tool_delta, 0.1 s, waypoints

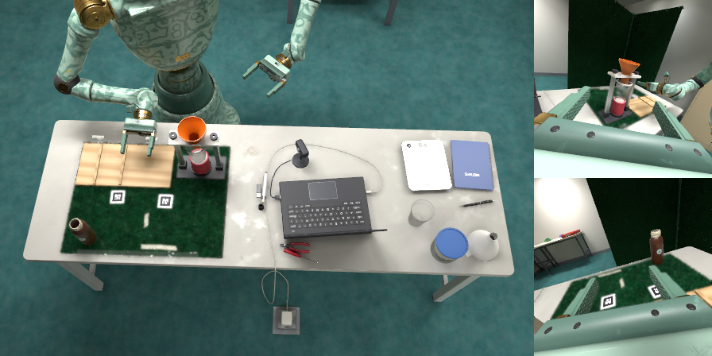R -478 1626 864, -11 16 -98, -99 3 12, 88. L -37 1545 1099, -67 -2 -74, -74 -1 67, 110. Base. Camera 1801, 0 91 42, 100 0 0

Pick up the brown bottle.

R497554583492495501505 L500500500500500499500 B500499500
